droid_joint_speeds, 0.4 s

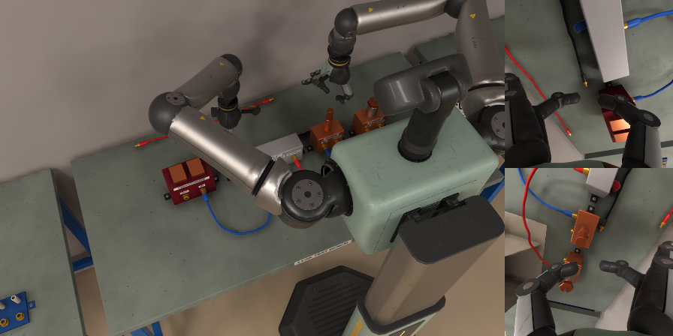R joints 113 21 -113 102 -71 19 145, 515 -82 226, -2 2 -100, 91 42 -1, 28, tips 0 -24 129, 23 101 131, 0 22 131, -23 102 129. L joints 109 40 -122 99 -68 9 126, 545 260 156, 1 2 -100, -93 37 0, 23, tips 0 21 129, 23 -101 131, 0 -20 131, -23 -101 130. Torso joints 836. Base. Camera -351 479 1372, 52 -16 -84, -36 -93 -4

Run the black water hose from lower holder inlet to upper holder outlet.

[-0.19, -0.39, 0.10, -0.48, -0.04, -0.01, 0.57, 0.78, 0.000, 0.000, 0.000, 0.000, 0.000, 0.000, 0.000, 0.000, 0.000, 0.000, 0.000, 0.000, -0.08, -0.01, -0.07, -0.30, 0.06, 0.04, 0.16, 0.82, 0.000, 0.000, 0.000, 0.000, 0.000, 0.000, 0.000, 0.000, 0.000, 0.000, 0.000, 0.000, 0.001, 0.000, 0.000, 0.000]
